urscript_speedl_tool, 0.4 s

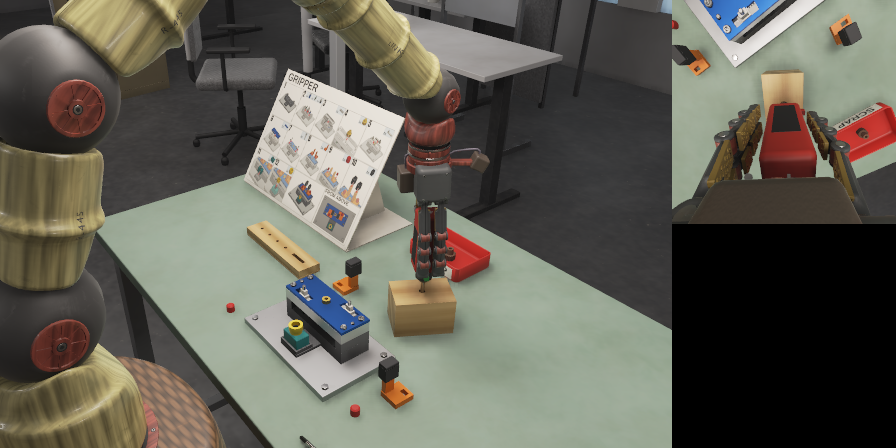R 148 588 894, 4 100 1, -10 0 99, 62. Camera 735, 0 51 86, 100 0 0

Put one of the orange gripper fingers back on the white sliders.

speedl(in_tool([-0.006, 0.001, -0.065, 0.00, 0.00, 0.00]), a=5)
rq_move(134)
